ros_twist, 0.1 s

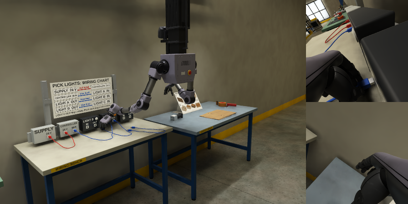R 385 -270 245, 0 0 -100, 100 0 0, 96, tips 15 -12 123, 26 105 124, 5 106 125, -16 106 122, -40 102 103. L 456 552 21, 26 4 -97, 15 -99 0, 8, tips 14 -33 124, 21 -57 126, 5 -54 125, -11 -40 61, -27 -37 55. Base. Camera -1454 1645 677, 73 -66 -19, -68 -74 -3

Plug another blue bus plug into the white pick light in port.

right_twist: {linear: {x: 0.000, y: 0.000, z: 0.000}, angular: {x: 0.00, y: 0.00, z: 0.00}}
right_gripper: {position: 0.096}
right_thumb: {thumb_x: 0.000, thumb_y: 0.000, thumb_z: 0.000}
right_index: {index_x: 0.000, index_y: 0.000, index_z: 0.000}
right_middle: {middle_x: 0.000, middle_y: 0.000, middle_z: 0.000}
right_ring: {ring_x: 0.000, ring_y: 0.000, ring_z: 0.000}
right_little: {little_x: 0.000, little_y: 0.000, little_z: 0.000}
left_twist: {linear: {x: -0.052, y: 0.029, z: 0.161}, angular: {x: 0.04, y: 0.02, z: -0.04}}
left_gripper: {position: 0.000}
left_thumb: {thumb_x: 0.000, thumb_y: 0.000, thumb_z: 0.000}
left_index: {index_x: 0.000, index_y: 0.000, index_z: 0.000}
left_middle: {middle_x: 0.000, middle_y: 0.012, middle_z: -0.005}
left_ring: {ring_x: 0.000, ring_y: 0.000, ring_z: -0.009}
left_little: {little_x: 0.000, little_y: 0.000, little_z: 0.000}
cmd_vel: {linear: {x: 0.000, y: 0.000}, angular: {z: 0.00}}
